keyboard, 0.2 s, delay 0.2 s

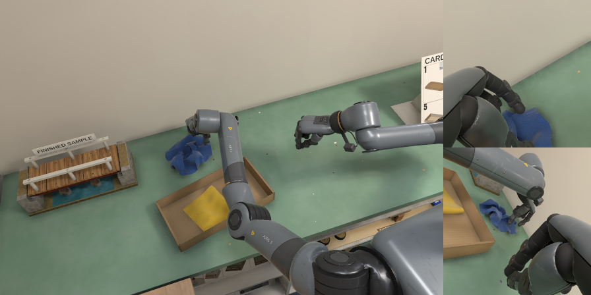R 188 864 706, -24 97 10, -89 -26 37, 0, tips 15 41 123, 24 49 124, 6 45 63, -14 43 56. L -138 976 855, -1 100 2, 48 3 -88, 22, tips 17 -20 124, 26 -73 125, 6 -44 75, -13 -40 66. Camera 1027, -5 77 63, 100 7 0

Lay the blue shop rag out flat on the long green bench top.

L> d3 f9 s5 e1 l1
